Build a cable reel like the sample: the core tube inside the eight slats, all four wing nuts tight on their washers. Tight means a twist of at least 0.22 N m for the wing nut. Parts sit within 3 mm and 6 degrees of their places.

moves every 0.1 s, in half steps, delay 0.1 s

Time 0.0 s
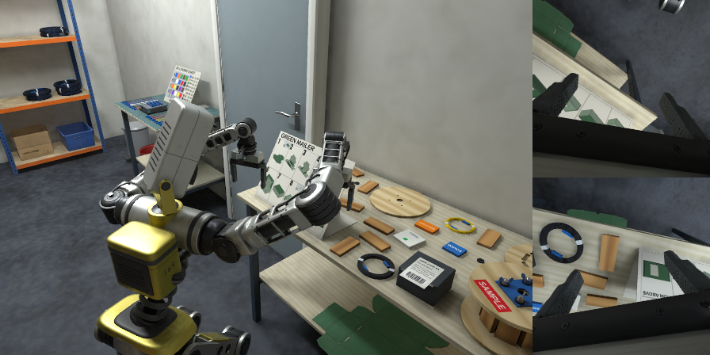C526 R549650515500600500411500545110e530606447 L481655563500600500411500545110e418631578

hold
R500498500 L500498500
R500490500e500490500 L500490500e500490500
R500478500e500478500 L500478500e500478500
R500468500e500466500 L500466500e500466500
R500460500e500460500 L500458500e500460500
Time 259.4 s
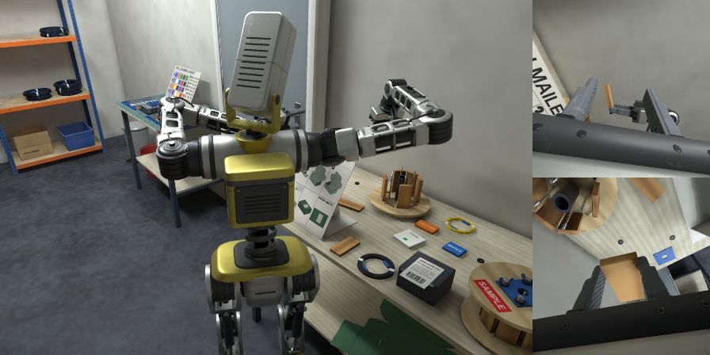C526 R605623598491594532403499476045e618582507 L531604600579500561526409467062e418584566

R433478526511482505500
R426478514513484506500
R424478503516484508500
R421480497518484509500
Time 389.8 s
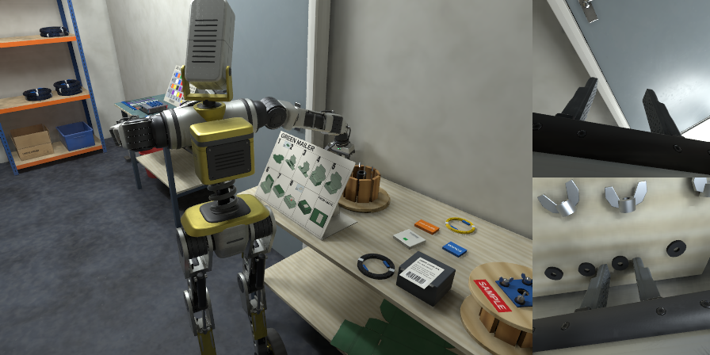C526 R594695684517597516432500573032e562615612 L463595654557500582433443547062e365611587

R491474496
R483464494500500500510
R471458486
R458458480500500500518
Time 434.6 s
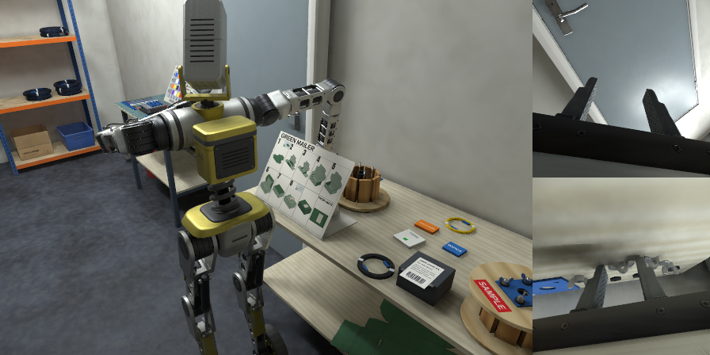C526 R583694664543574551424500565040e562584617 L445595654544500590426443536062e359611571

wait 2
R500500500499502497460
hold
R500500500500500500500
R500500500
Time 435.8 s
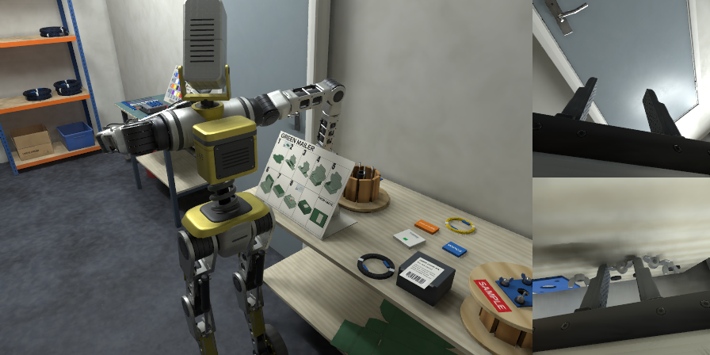C526 R583694664544574550425500566033e562583616 L445595654544500590426443536062e359611571

R498490499
R501492498
hold
hold
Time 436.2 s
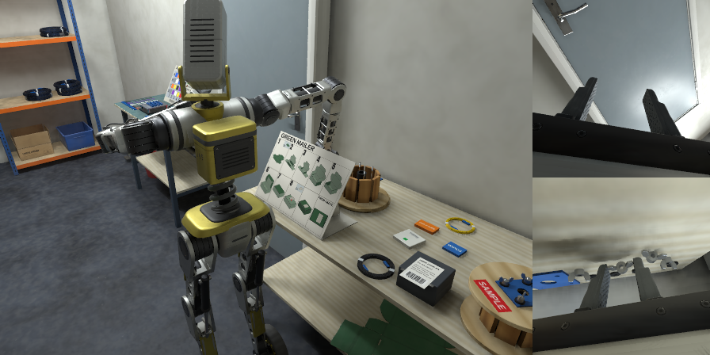C526 R583691664544574550425500566033e562581615 L445595654544500590426443536062e359611571

hold
R500492500
R500482500
R500474500497496498500
R500470500494492494500e505478482
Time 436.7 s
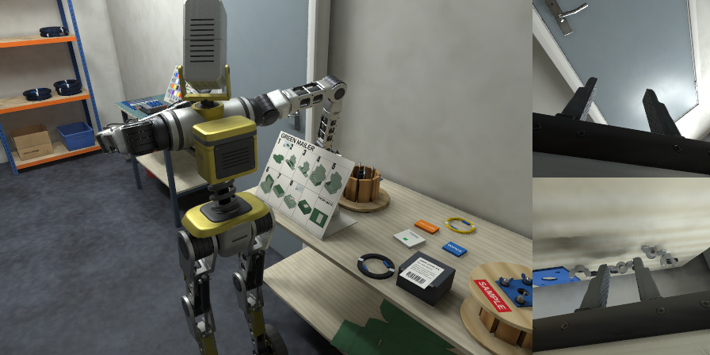C526 R583689663544574550425500566033e563580614 L445595654544500590426443536062e359611571

R502474501492488490500
R503480502488484485500
R506488502483482482500
R506496502483478479500
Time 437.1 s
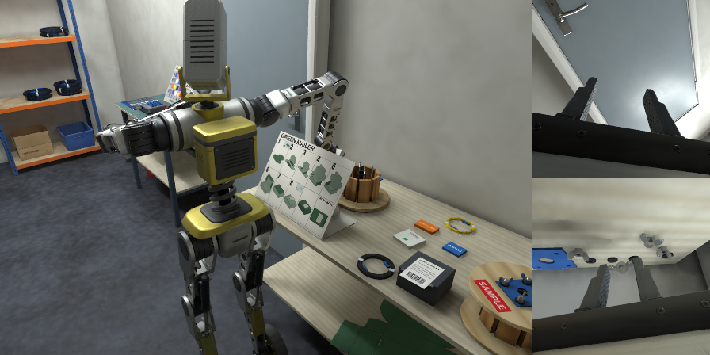C526 R584684664545574549420510559033e563575612 L445595654544500590426443536062e359612572

R506500502483476479500
R504502500481476478500
R504502500481478478500
R506502502480478480500
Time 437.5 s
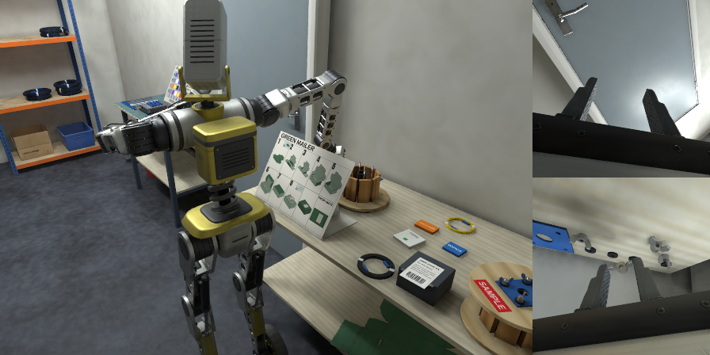C526 R585684664549574547414530542033e562575614 L445595654544500590426443536062e359612572

R506500502480476480500
R503500502480476480500
R503500502480478480500
R503500502479478481500
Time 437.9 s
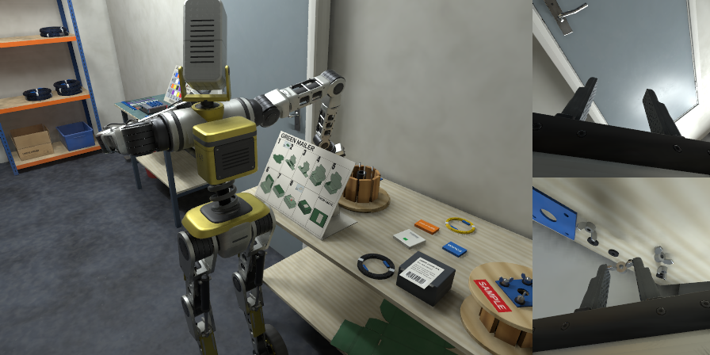C526 R586684664552573545415548521033e561576616 L445595654544500590426443536062e359612572

R504500500479476481500
R506502502479476481500
R507502500479478481500
R506500502479478481500
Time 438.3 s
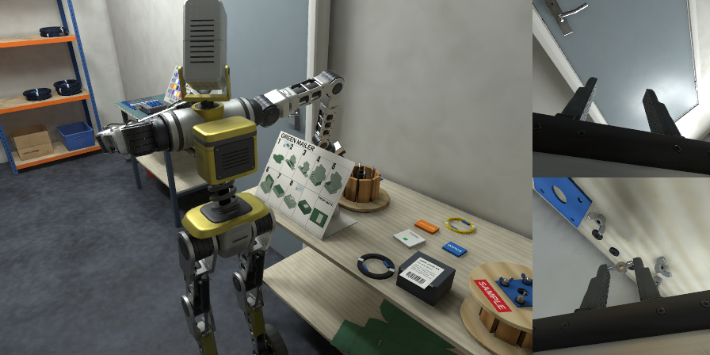C526 R587684664554572542421561498033e560576618 L445595654544500590426443536062e359612572

R504498500477478480500
R504500500477478480500
R506502502478478483500
R506502502478478483500
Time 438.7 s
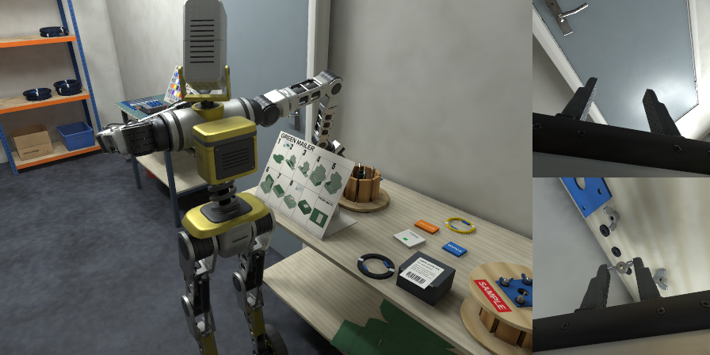C526 R588684665558571540432569474033e559577619 L445595654544500590426443536062e359612572

R504500500476478482500
R504500500476478482500
R503500502475478484500
R504500500475478484500
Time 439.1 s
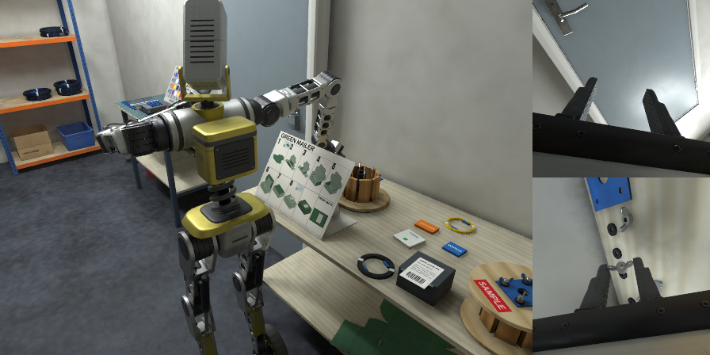C526 R589684665561571537448570452033e559577620 L445595654544500590426443536062e359612572

R504500500476478485500
R504500500476478485500
R505500503475478484500
R506502502474478485500
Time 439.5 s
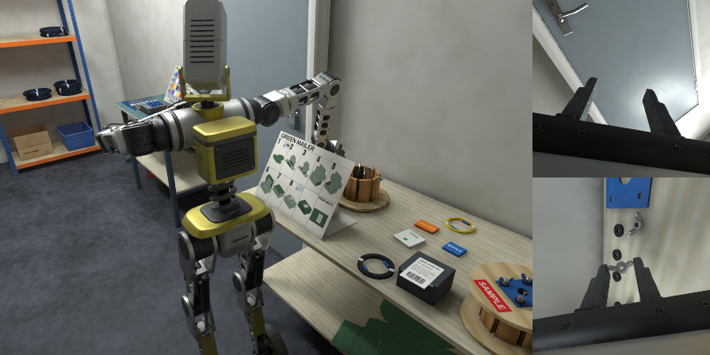C526 R590684665563570534465565432033e558578621 L445595654544500590426443536062e359612572

R504502500474478485500
R503500499474478485500
R503500499474478485500
R506502502474478485500
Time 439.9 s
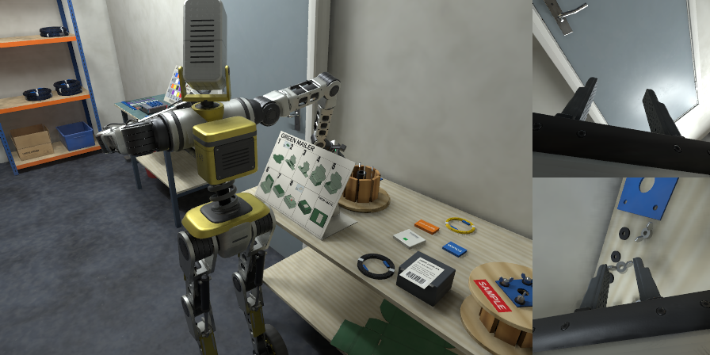C526 R591684665565569531484552416033e558579622 L445595654544500590426443536062e359612572

R506502502474478485500
R504500500473478487500
R503498499473480487500
R504500500473480487500
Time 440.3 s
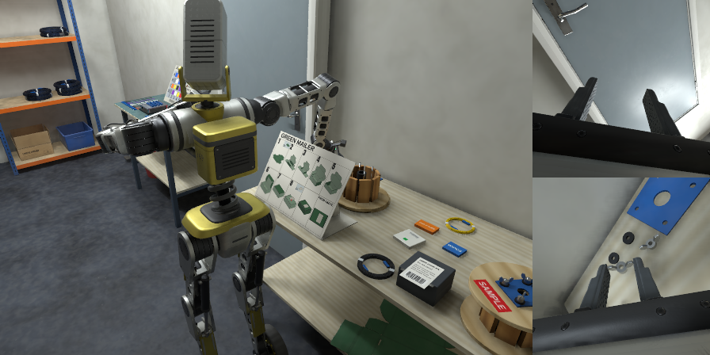C526 R592685665567568528504535406033e558580623 L445595654544500590426443536062e359612572

R506502502474480488500
R506502502473478490500
R504506500475480491500
R503510499478484490500
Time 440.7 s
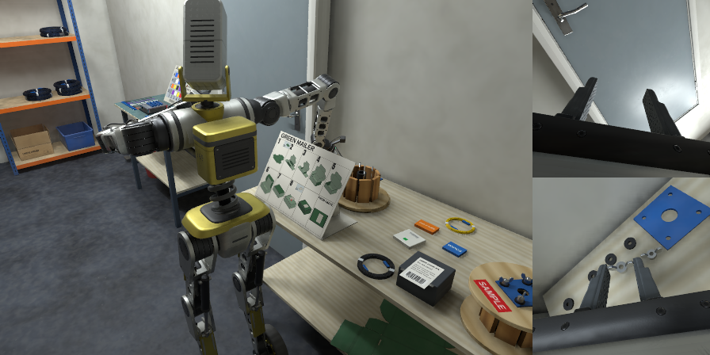C526 R594685666569568525521514403033e557581623 L445595654544500590426443536062e359612572

R502516501484488492500
R502520501492492495500
R500520500497496498500
R502516501
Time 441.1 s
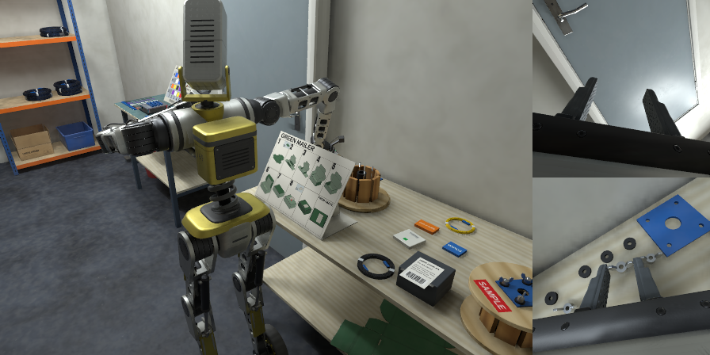C526 R594688666571567523530501405033e558585624 L445595654544500590426443536062e359612572

hold
R500502500
hold
hold
R500504500498500499500
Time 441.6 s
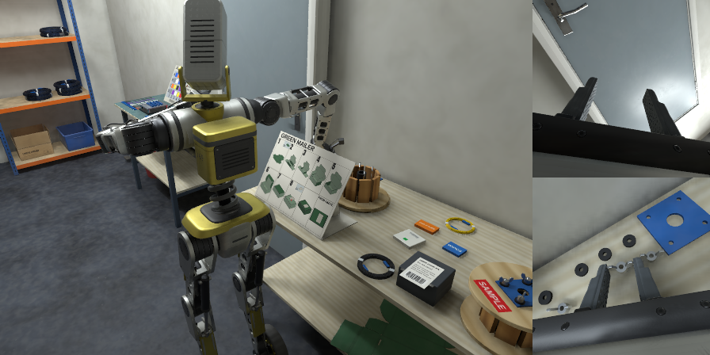C526 R594690666571567523531501405033e558588624 L445595654544500590426443536062e359612572

R500508500
R498512499
R498514499
R501512498
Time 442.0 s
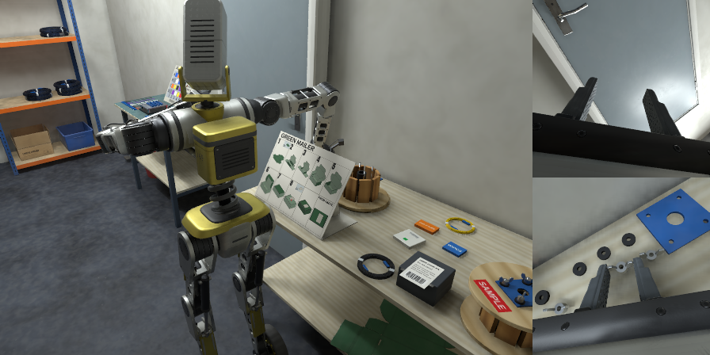C526 R594692666571567523531500405033e558589624 L445595654544500590426443536062e359612572

R501510498499500502500
R501506498
R501504498
hold
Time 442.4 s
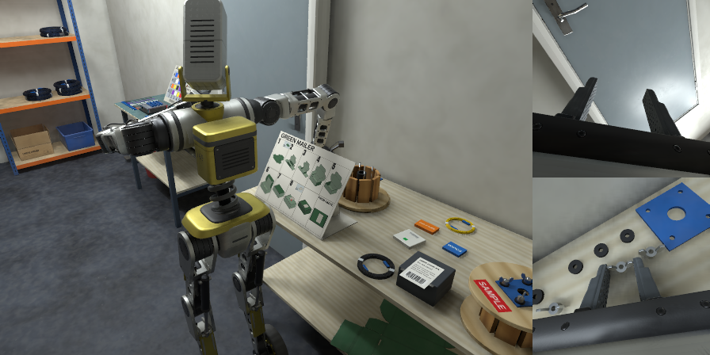C526 R594694665571567523531500405033e558591623 L445595654544500590426443536062e359612572

hold
R500500500500500500515
R500500500500500500508
hold
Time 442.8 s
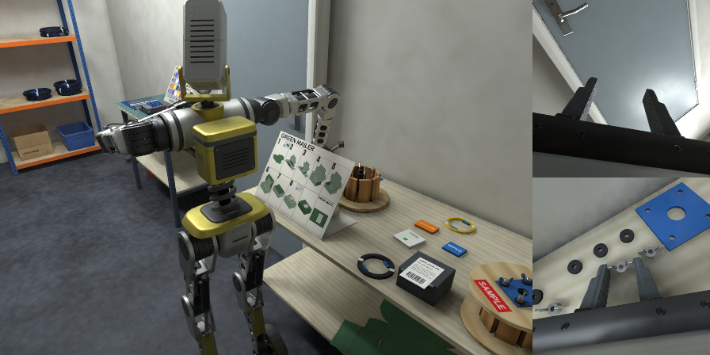C526 R594694665571567523531500405037e558591623 L445595654544500590426443536062e359612572

hold
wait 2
R500496500
R500490500
R500484500
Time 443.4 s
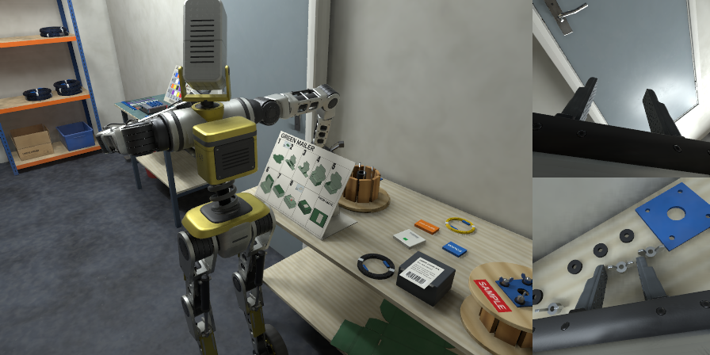C526 R594694665571567523531500405041e558591623 L445595654544500590426443536062e359612572

R500480500
R493478503500496500500
R486478507500492500500
R474484514500486500500
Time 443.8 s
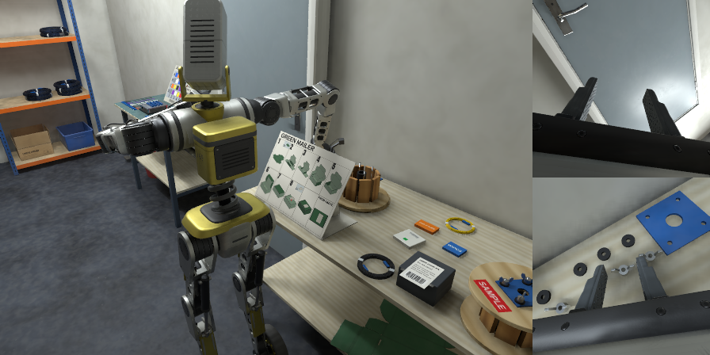C526 R594690665570567523532500405041e558587624 L445595654544500590426443536062e359612572

R464490519500482500500
R453496522500478500500
R448500526501474498500
R450502522503476499500
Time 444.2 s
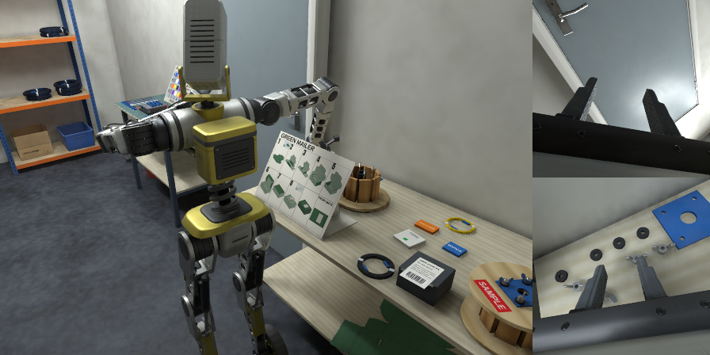C526 R586687669567567532544499410041e557584624 L445595654544500590426443536062e359612572

R458502518502480501500
R471500512500484500500
R481500507500490500500
R491500503
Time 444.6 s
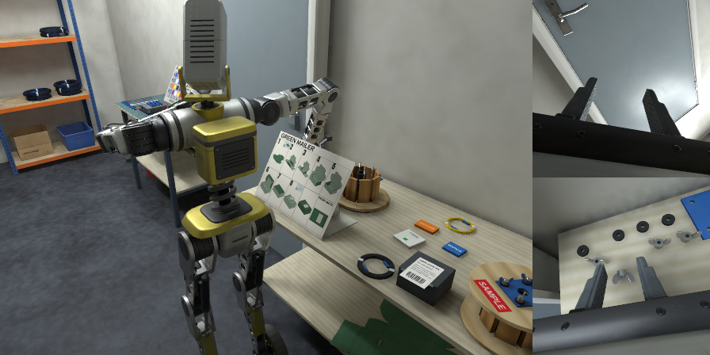C526 R577687673561567543557500418041e557585624 L445595654544500590426443536062e359612572

hold
hold
hold
R502502501500500500496
R503506499500500500488
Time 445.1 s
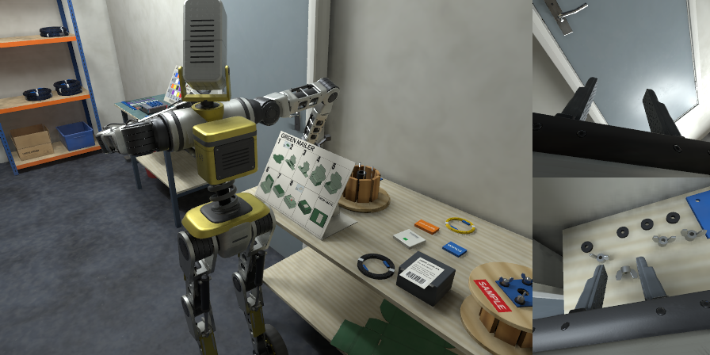C526 R576687674561567544558500419041e557585624 L445595654544500590426443536062e359612572

R504508500
R506508502499500502494
R506510502
R504512500498502499500
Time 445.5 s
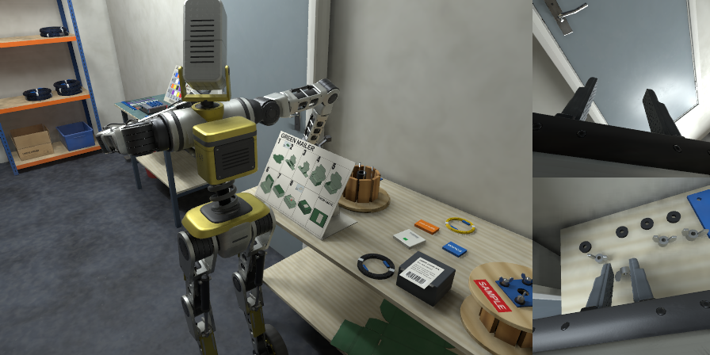C526 R577689674560567544558500419023e558586624 L445595654544500590426443536062e359612572

R502512501
R501508503
R500506500
R500506500
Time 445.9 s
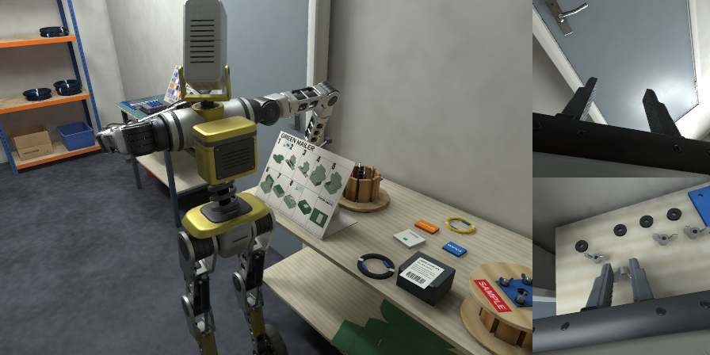C526 R578691674561567542558499418023e558589624 L445595654544500590426443536062e359612572

hold
R502502501
R502502501
hold
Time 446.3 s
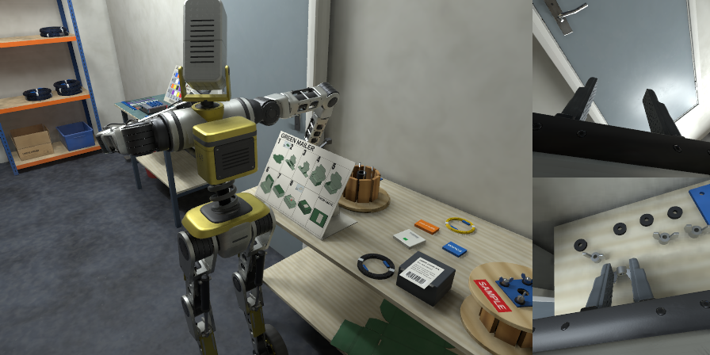C526 R578692674561567543558500418023e558590624 L445595654544500590426443536062e359612572

hold
R498500499
R498498499499500502507
R498496499
R496496500502500501516
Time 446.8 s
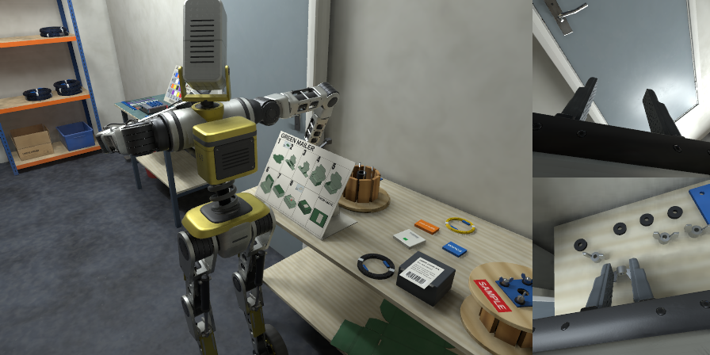C526 R577692674561567542558500418023e558589624 L445595654544500590426443536062e359612572

R494496498
R495496497500498500504
R495498497500498500500
R496500500
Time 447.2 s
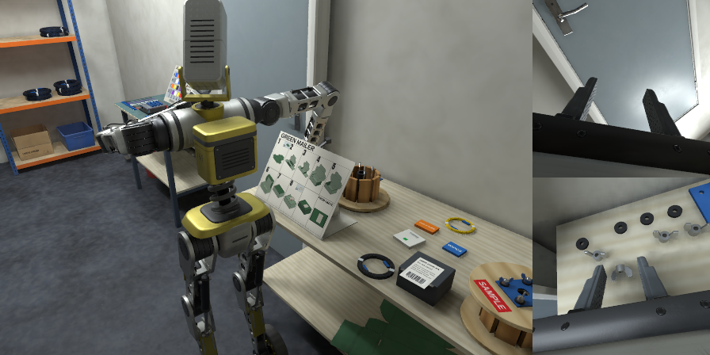C526 R576691674560567543558500419043e558588624 L445595654544500590426443536062e359612572

R497500501
hold
hold
R503496499
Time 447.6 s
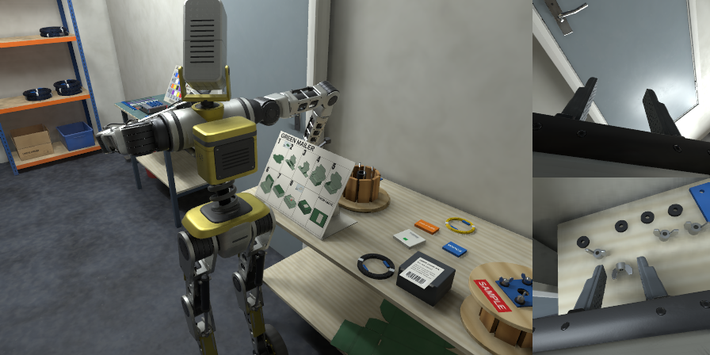C526 R576691673560567543558500419043e558588624 L445595654544500590426443536062e359612572

R503494499501498498487
R501494498
R501496498
R501498498
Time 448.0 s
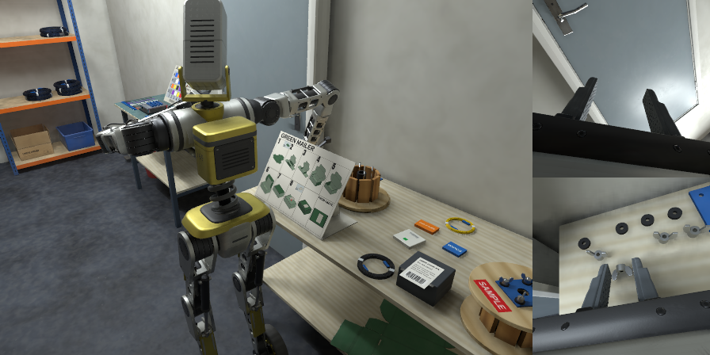C526 R576690673560567544559500419030e558587624 L445595654544500590426443536062e359612572

hold
R500500500498500499487
hold
hold
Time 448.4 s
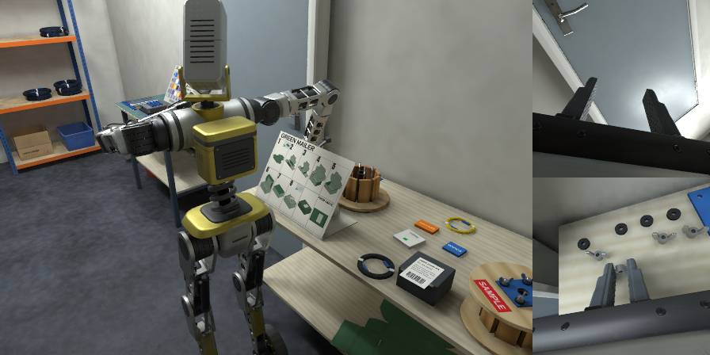C526 R576690673560567544559500419017e558587624 L445595654544500590426443536062e359612572

hold
R500502500
hold
R500502500
R500504500
hold
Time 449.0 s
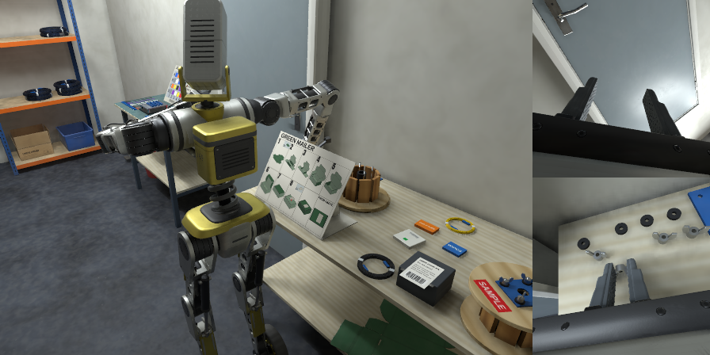C526 R576690673560567544559500419017e558587624 L445595654544500590426443536062e359612572

R500504500
hold
R498502499
R500502500
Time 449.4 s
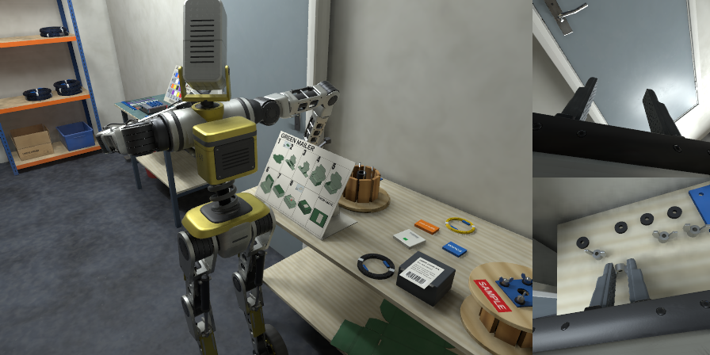C526 R576691673560567544559500419017e558588624 L445595654544500590426443536062e359612572

R500504500
hold
hold
hold
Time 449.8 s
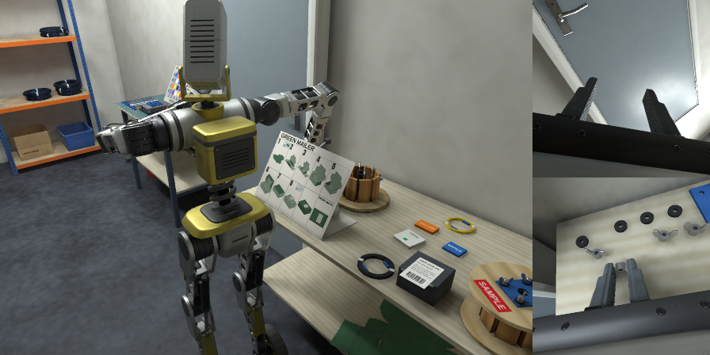C526 R576691673560567544559500419017e558589624 L445595654544500590426443536062e359612572

R500502500
hold
R500502500
hold
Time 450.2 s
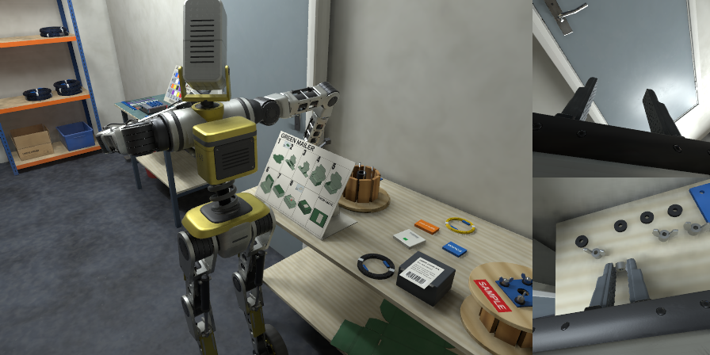C526 R576692673560567544559500419017e558589624 L445595654544500590426443536062e359612572

hold
hold
hold
R500500500500500500524
hold
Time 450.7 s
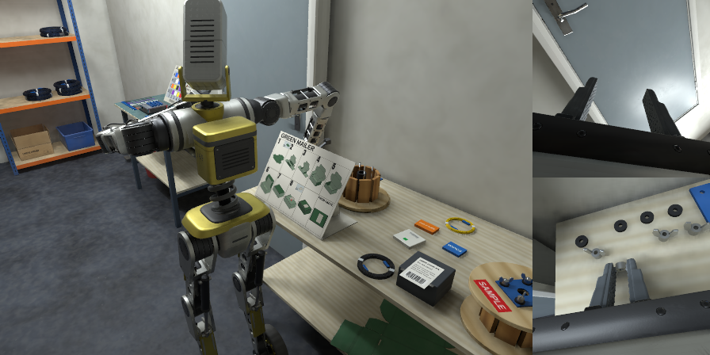C526 R576692673560567544559500419017e558589624 L445595654544500590426443536062e359612572

hold
hold
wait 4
R502502501
R500506500
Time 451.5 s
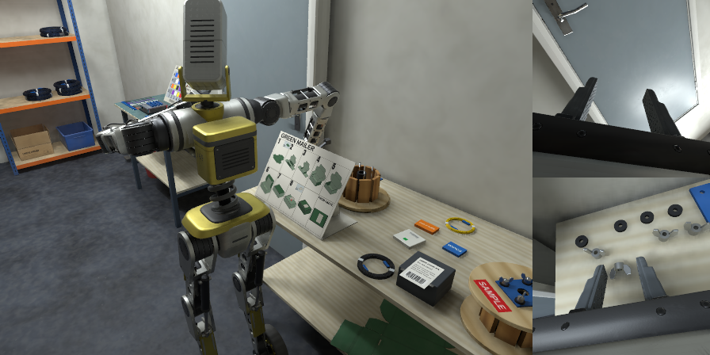C526 R576692673560567544559500419041e558589624 L445595654544500590426443536062e359612572

R500510500
R500510500
R500508500
R500506500
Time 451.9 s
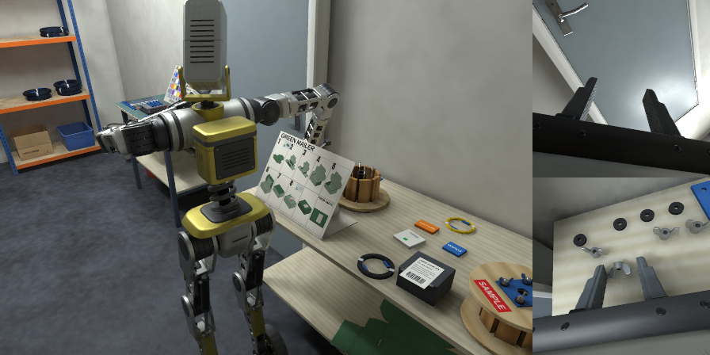C526 R576693673560567544559500419041e558591624 L445595654544500590426443536062e359612572

hold
R500502500
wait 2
R499500502
hold
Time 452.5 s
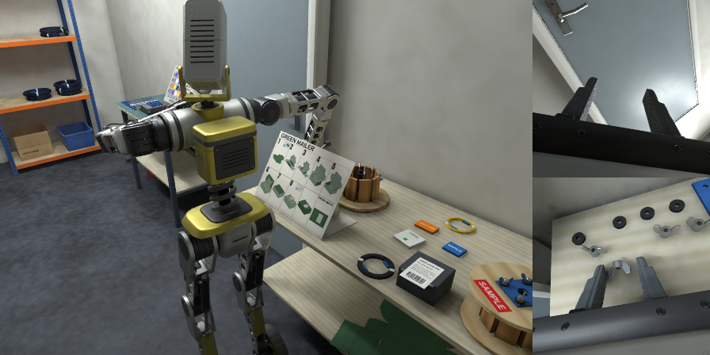C526 R576694673560567544559500419041e558592624 L445595654544500590426443536062e359612572

R496502502
R495502504
hold
hold
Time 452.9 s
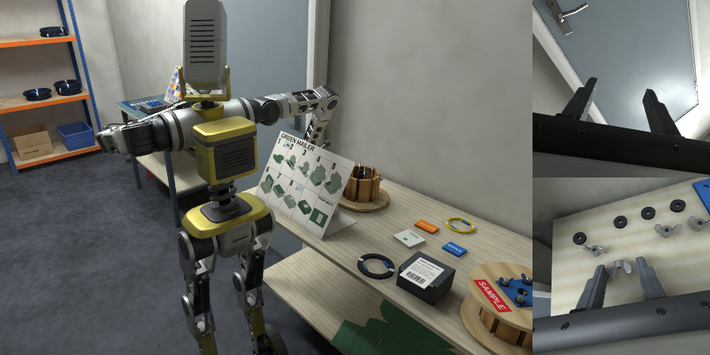C526 R576694674561567544559499419040e558592624 L445595654544500590426443536062e359612572

R499502502
hold
R499502502502500501494
hold
R500502500500500500494
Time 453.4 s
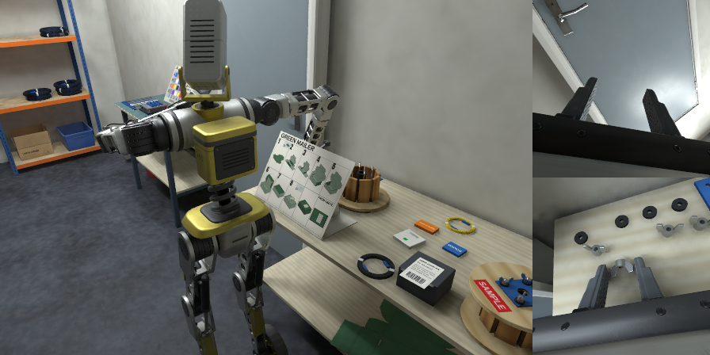C526 R576694674560566544559500419034e558592624 L445595654544500590426443536062e359612572

hold
R500502500499500502494
hold
hold
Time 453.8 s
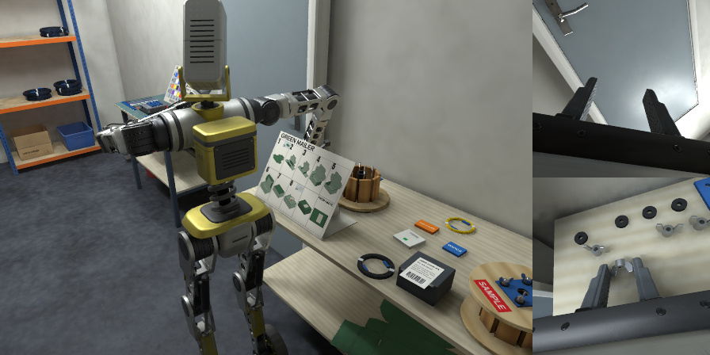C526 R576694674560567544559500419031e558592624 L445595654544500590426443536062e359612572

R502504501498500499494
hold
R502502501500500500494
hold
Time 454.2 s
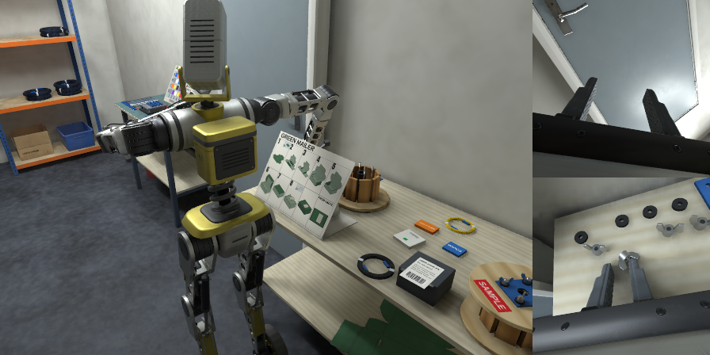C526 R575694674560567544559500419016e558592624 L445595654544500590426443536062e359612572

R503502499500500500494
hold
R503502499500502500497
hold
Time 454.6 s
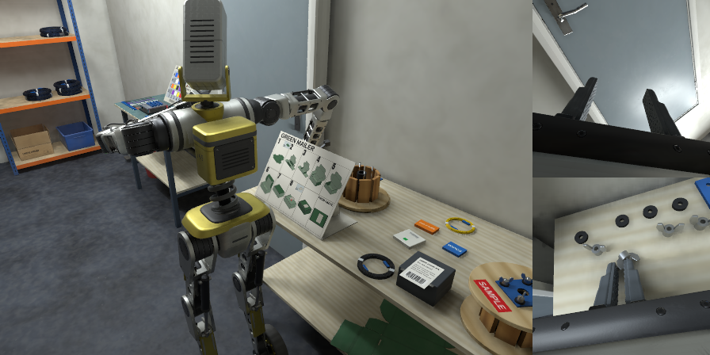C526 R575694674560567544559500419009e558592624 L445595654544500590426443536062e359612572

R500502500500500500497
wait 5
R500500500
hold
R500498500
R500494500
R502492501
